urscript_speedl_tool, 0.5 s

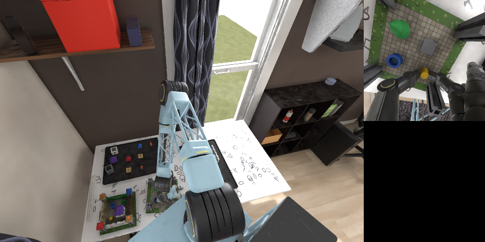R -89 1126 377, 2 100 2, 92 -3 39, 13, tips 0 -20 175, 30 108 170, 0 17 177, -30 107 171. Base. Camera 1163, 0 72 69, 100 0 0

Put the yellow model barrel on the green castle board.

speedl(in_tool([0.000, 0.000, 0.006, 0.00, 0.00, 0.00]), a=5)
rq_move(254)
set_thumb([0.000, 0.000, 0.000])
set_index([0.000, 0.000, 0.000])
set_middle([0.000, 0.000, 0.000])
set_ring([0.000, 0.000, 0.000])
set_base([0.000, 0.000, 0.000])
